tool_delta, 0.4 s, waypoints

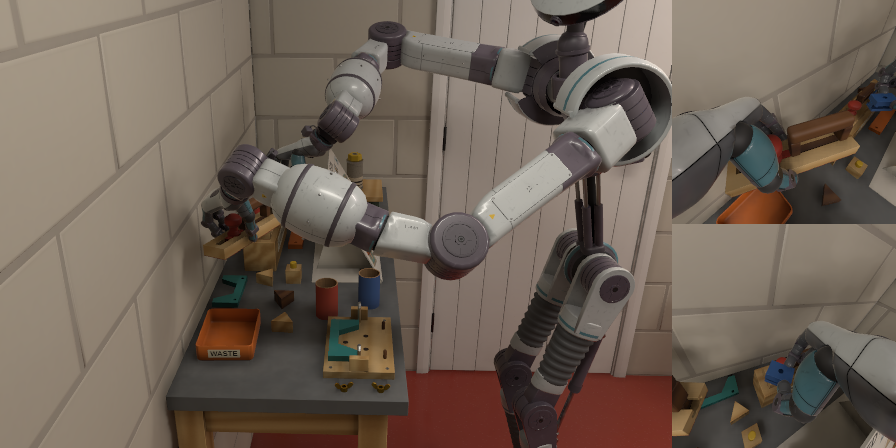R -145 581 1600, -25 95 -19, -69 -4 72, 13, tips 24 35 133, 26 80 135, 9 56 79. L -232 589 1351, 22 91 35, 88 -3 -47, 52, tips 21 -19 153, 29 -91 155, 6 -91 155. Base. Camera 815, 0 39 92, 100 0 0

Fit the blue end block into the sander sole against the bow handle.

R561434521503502490487t501508497i501491496m500500500 L500500498500500500485t502467493i501521495m500511497 B500500500
